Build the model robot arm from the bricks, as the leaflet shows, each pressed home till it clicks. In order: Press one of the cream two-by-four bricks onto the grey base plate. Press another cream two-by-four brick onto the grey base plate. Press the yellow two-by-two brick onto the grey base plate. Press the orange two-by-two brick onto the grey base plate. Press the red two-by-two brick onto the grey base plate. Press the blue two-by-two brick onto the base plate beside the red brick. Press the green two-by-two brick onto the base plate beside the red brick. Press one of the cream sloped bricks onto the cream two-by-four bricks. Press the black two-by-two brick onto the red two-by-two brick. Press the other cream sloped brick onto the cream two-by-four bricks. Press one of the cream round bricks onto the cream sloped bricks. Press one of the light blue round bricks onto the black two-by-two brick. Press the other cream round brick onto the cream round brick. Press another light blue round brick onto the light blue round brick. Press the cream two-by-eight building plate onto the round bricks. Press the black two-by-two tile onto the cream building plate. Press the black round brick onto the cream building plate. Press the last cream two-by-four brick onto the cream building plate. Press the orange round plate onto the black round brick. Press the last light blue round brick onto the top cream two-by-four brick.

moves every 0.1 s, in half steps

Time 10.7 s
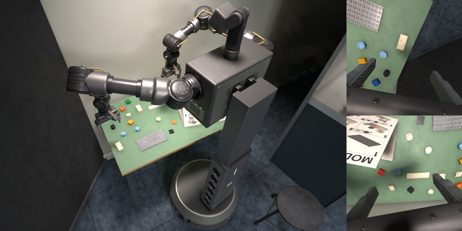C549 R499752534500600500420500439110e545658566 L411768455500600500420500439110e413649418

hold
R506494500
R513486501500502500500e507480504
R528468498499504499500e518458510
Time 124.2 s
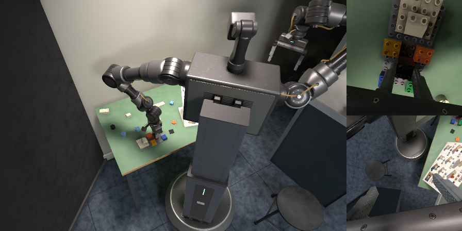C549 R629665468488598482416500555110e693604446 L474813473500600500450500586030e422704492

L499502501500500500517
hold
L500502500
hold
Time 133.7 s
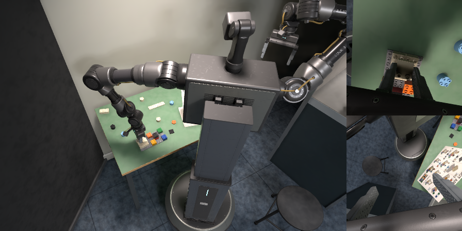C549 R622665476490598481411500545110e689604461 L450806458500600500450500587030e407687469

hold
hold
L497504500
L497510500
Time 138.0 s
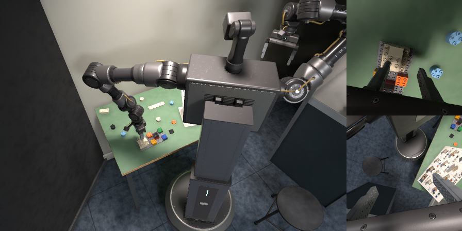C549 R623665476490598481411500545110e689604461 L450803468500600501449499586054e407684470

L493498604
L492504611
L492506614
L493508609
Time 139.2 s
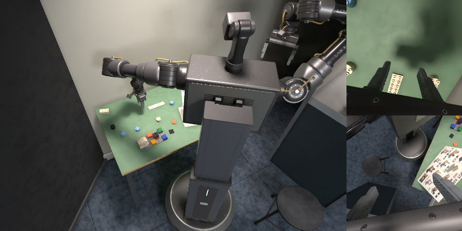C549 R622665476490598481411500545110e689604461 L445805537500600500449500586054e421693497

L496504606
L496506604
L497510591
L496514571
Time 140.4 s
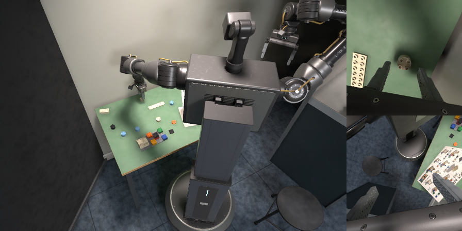C549 R623665476490598481411500545110e689604461 L443812562500600500448500586054e440702514

L500534500500498500500
L499540499
L500534500
L500522500
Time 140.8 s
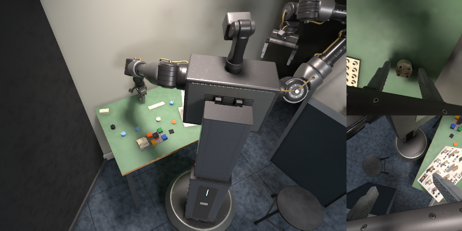C549 R622665476490598481411500545110e689604461 L443819562500600500448500585054e446708516

L500510500
hold
hold
L500500500500500500460
L500500500500500500460
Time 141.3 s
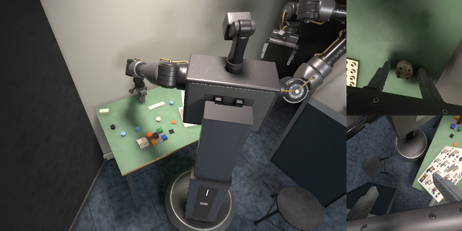C549 R622665476490598481411500545110e689604461 L443820562500600500448500585054e447709516

L500500500500500500460
L500498500500500500460
L500500500500500500468
L500500500
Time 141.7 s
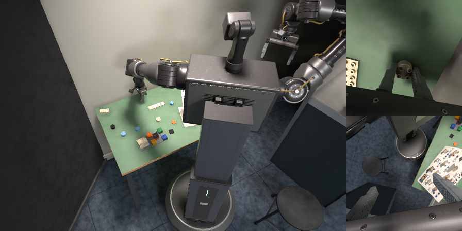C549 R622665476490598481411500545110e689604461 L443820562500600500448500585030e447709516

hold
hold
L500488500
L500474497
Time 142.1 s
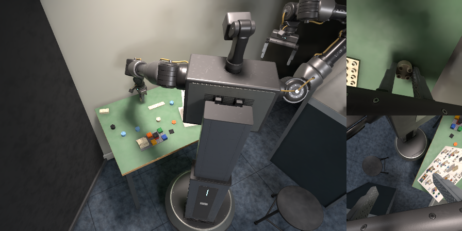C549 R623665476490598480411500545110e689604461 L443819562500600500448500585030e446708516

L501456490e457460491
L503448476
L504458450
L507476426
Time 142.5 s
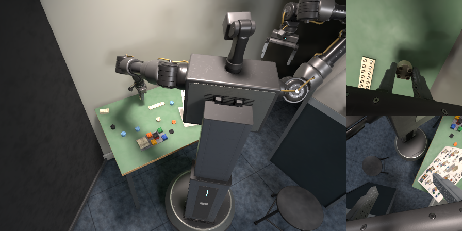C549 R623665476490598480411500545110e689604461 L444809555499600500448499585030e435700511

L508492413
L507500408
L508504416
L506502430
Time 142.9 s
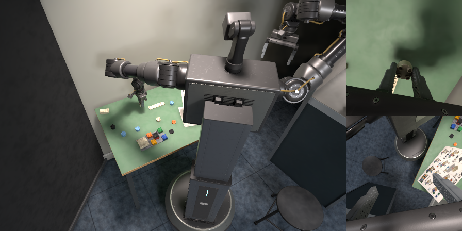C549 R622665476490598480411500545110e689604461 L446809536500600501448499585030e424697499

L504500453
L503498470
hold
L500500497
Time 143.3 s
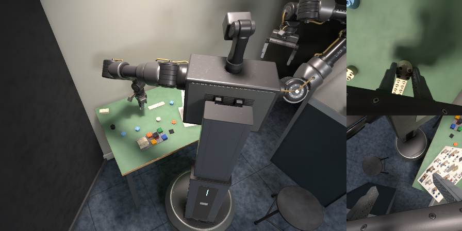C549 R622665476490598481411500545110e689604461 L446809531500600500448500585030e421696495

L500500500500502500500
hold
hold
hold
R500490500e500490500 L500490500e502484507
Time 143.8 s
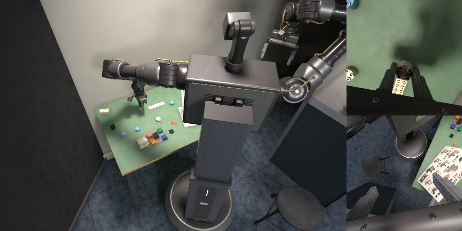C549 R622665476490598481411500545110e689604461 L446809531500600500448500586030e421696495

R500472500e500474500 L500474500e502468507
R500458500e499460499 L500458500e500458503
R501454499e499456499 L500454497e499458499
R500456497e500456500 L500454497e499458499
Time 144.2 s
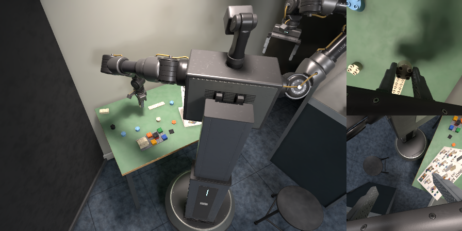C549 R623657476490598481411500545110e689597461 L446801531500600500448500586030e420687496

R500468497e503462503 L500466497e504464501
R500484500 L500484500
hold
hold
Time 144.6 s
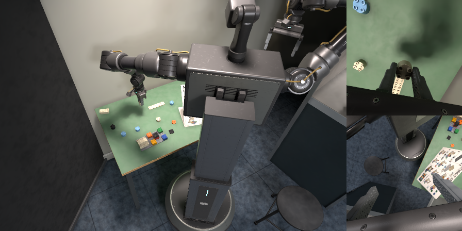C549 R622653476490598480411500545110e689592461 L446797531500600500448500586030e421683496

hold
hold
L501500487
L504502471
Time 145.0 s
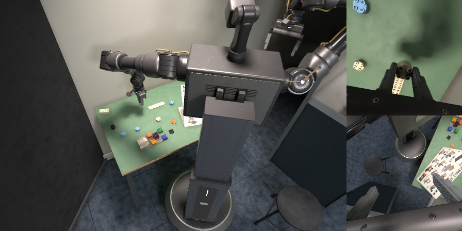C549 R622653476490598481411500545110e689592461 L446797530500600500448500586030e420683495

L507504442
L509504414
L510506396
L511508389
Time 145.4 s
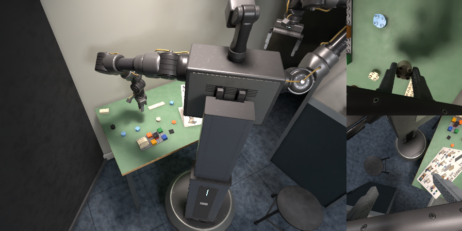C549 R622653476490598480411500545110e689592461 L448798514500600500448500586030e416681488

L510510386499502499500
L510510386
L510508386
L509506385
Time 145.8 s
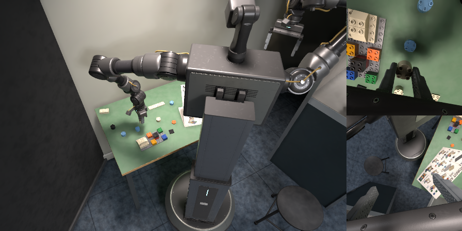C549 R622653476490598480411500545110e689592461 L451800489500600500449500586030e412681479

L510502386e490500469
L512502390e491502474
L510510407
L504518426500502500500
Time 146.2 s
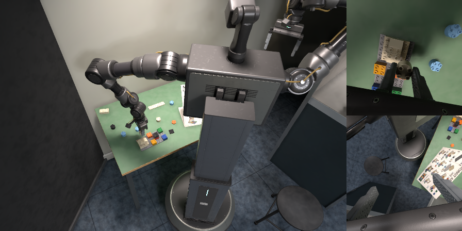C549 R622653476490598481411500545110e689592461 L453801467500600500449500586030e410682473

L503524457
L500524482
L501514496
hold
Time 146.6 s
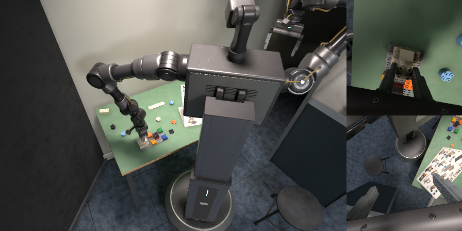C549 R622653476490598481411500545110e689592461 L453806461500600500450500587030e411686471

L501500501
hold
hold
L500506500
L500512500
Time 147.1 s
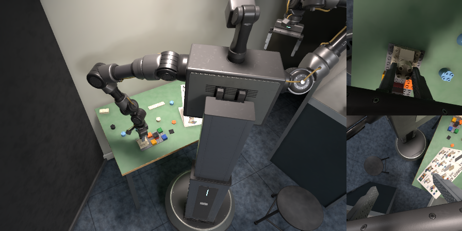C549 R622653476490598481411500545110e689592461 L454806461500600500450500587030e411687471

L500510500
L500506500
L499504501
hold
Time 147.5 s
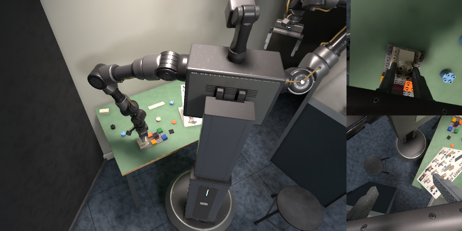C549 R622653476490598481411500545110e689592461 L454808461500600500450500586030e412688472

L501502501
L504502501
L501502499
L498502496
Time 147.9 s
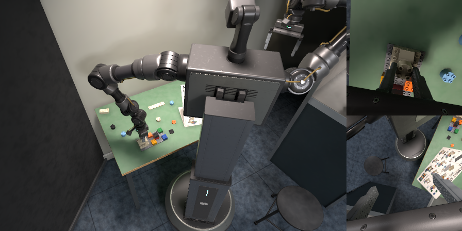C549 R622653476490598481411500545110e689592461 L454808461500600500450500586030e412688472

L500502494
L501504496
R500500500 L501504499
L500504500
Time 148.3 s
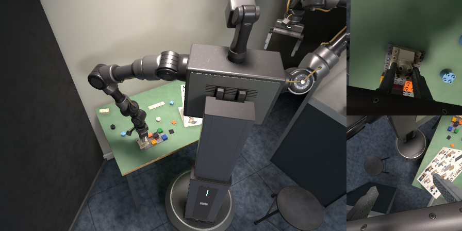C549 R623653476490598481411500545110e689592461 L454808461500600500450500586030e412688471

L501510501
L501516501
L503516500
L500516500
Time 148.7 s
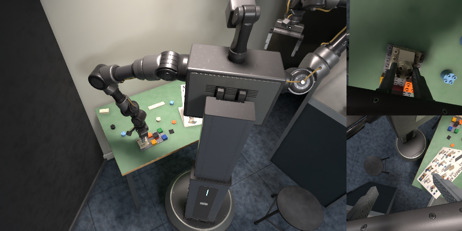C549 R623653476490598481411500545110e689592461 L454809461500600500450500587030e412689472

hold
hold
hold
L503508500
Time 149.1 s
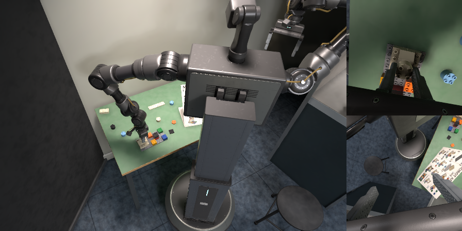C549 R623653476490598481411500545110e689592461 L454809461500600500450500586030e412689472

L503504500500500500518
L503502500
hold
hold
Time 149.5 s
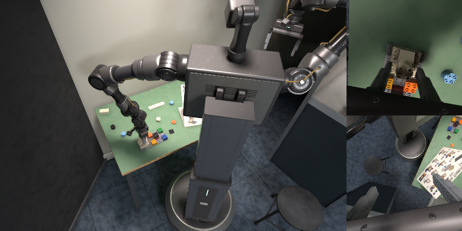C549 R622653476490598481411500545110e689592461 L454809461500600500450500586048e413689472

hold
hold
hold
hold
L500488500
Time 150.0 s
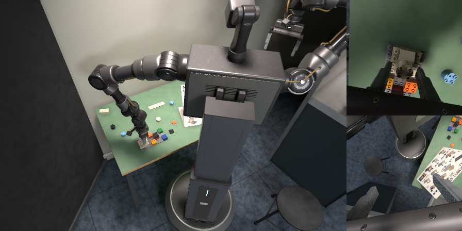C549 R622653476490598481411500545110e689592461 L454809461500600500450500587048e413689472

L501472501
L498456509
L494448519501502499506
L487462529
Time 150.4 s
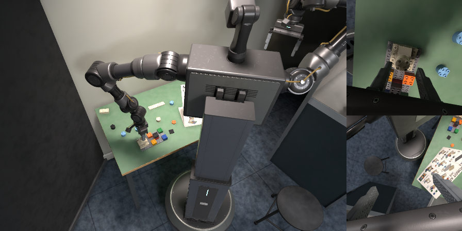C549 R623653476490598481411500545110e689592461 L453800463500600500450500587048e410682471

L484482536500504500500
L479502551500506500500
L474514568500506500500
L469526580500506500500
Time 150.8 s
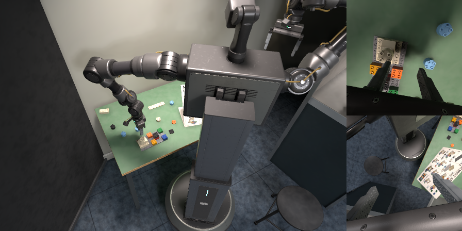C549 R622653476490598481411500545110e689592461 L449800473500600501453500588054e409678473

L467534585500508500500
L470538575500508500500e519524533
L478536558499506501500
L488530535
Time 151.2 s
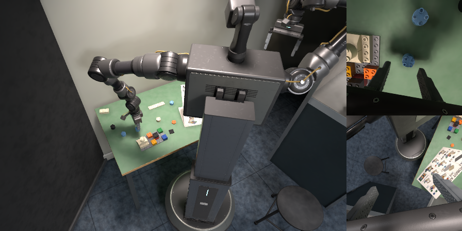C549 R622653476490598481411500545110e689592461 L443807489500600500458500591054e412682479

L495522512500502500500
L499512501
hold
hold
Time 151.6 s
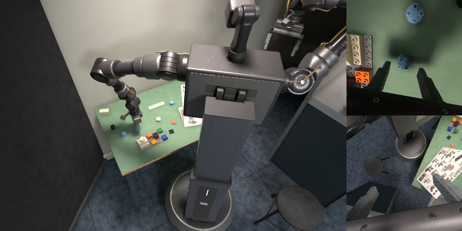C549 R622653476490598481411500545110e689592461 L442810490500600500459500591054e413685480

hold
L501510499
L500522497
L500534497
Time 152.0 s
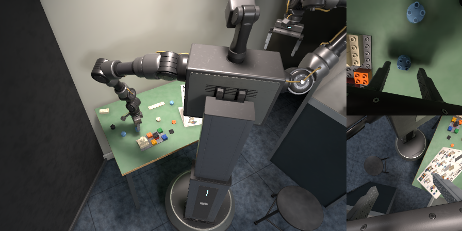C549 R623653476490598481411500545110e689592461 L442813490500600500459500591054e414686480

L501538499
L501532499
L499520499
L499510499
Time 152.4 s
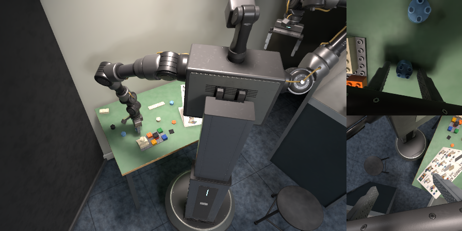C549 R622653476490598481411500545110e689592461 L442819490500600500459500591054e417692481

hold
hold
L500500500500500500460
L500500500500500500460
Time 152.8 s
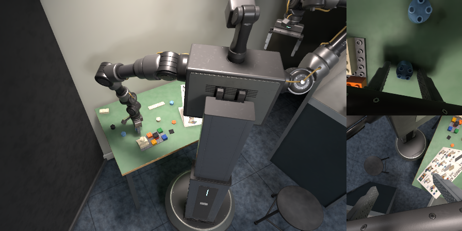C549 R622653476490598481411500545110e689592461 L442820490500600500459500591054e417692481

L500500500500500500460
L500498500500500500460
L500498500500500500465
hold
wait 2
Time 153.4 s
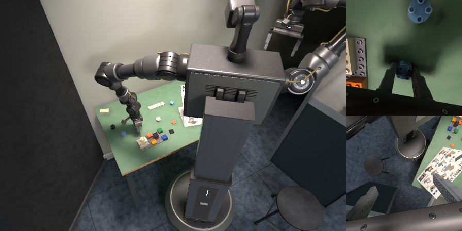C549 R622653476490598481411500545110e689592461 L442819490500600500459500591030e417692481

hold
hold
L500488500
L503472500
L512450492500498500500
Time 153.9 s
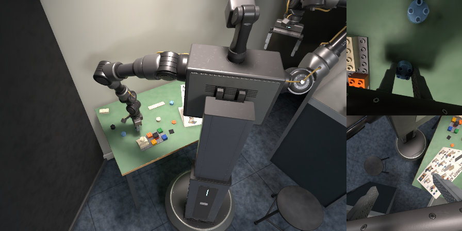C549 R622653476490598481411500545110e689592461 L442815490500600500459500591030e416690480

L524436482
L549442466500496500500
L574458456500492500500
L591470452500490500500
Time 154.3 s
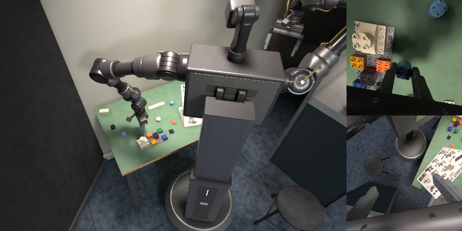C549 R622653476490598481411500545110e689592461 L454804483500600500455499589030e413684478

L591476455500492500500e516528515
L580482461500494500500
L562490470500496500500
L550504475499496499500
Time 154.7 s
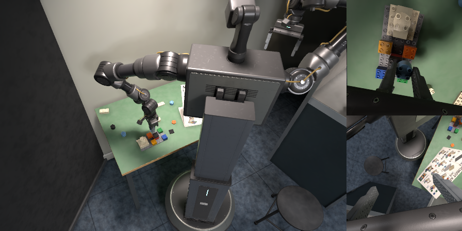C549 R623653476490598480411500545110e689592461 L470801475500600501451499587030e416691481

L539516481499496499500
L523524489
L510524495
hold
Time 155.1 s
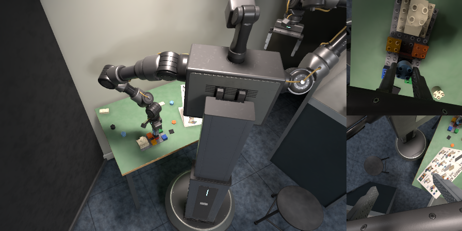C549 R623653476490598481411500545110e689592461 L474806473500600500450500586030e420697482

L500504500
hold
hold
L501504499
L501510499
